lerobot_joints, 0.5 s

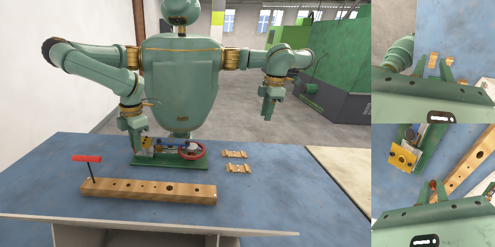R joints 111 40 -111 107 -110 91 -89, 465 -184 121, 1 0 -100, 81 59 1, 17. L joints 104 69 -88 125 136 -117 -4, 383 301 183, 0 0 -100, 99 -17 0, 34. Torso joints 344. Base. Camera 982 -75 473, -88 10 -46, 10 99 2
{"right_j1.pos": 110.6, "right_j2.pos": 40.2, "right_j3.pos": -110.7, "right_j4.pos": 106.6, "right_j5.pos": -110.3, "right_j6.pos": 90.5, "right_j7.pos": -89.2, "right_grip.pos": 16, "left_j1.pos": 103.5, "left_j2.pos": 69.0, "left_j3.pos": -88.2, "left_j4.pos": 124.8, "left_j5.pos": 136.3, "left_j6.pos": -117.3, "left_j7.pos": -4.4, "left_grip.pos": 31, "t1.pos": 343.9, "forward.pos": 0.0, "left.pos": 0.0, "turn_left.pos": 0.0}

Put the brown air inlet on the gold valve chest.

{"right_j1.pos": 115.0, "right_j2.pos": 42.4, "right_j3.pos": -112.3, "right_j4.pos": 124.7, "right_j5.pos": -110.3, "right_j6.pos": 89.0, "right_j7.pos": -114.8, "right_grip.pos": 8, "left_j1.pos": 103.6, "left_j2.pos": 68.9, "left_j3.pos": -88.2, "left_j4.pos": 124.8, "left_j5.pos": 136.2, "left_j6.pos": -117.3, "left_j7.pos": -4.3, "left_grip.pos": 31, "t1.pos": 343.9, "forward.pos": 0.0, "left.pos": 0.0, "turn_left.pos": 0.0}
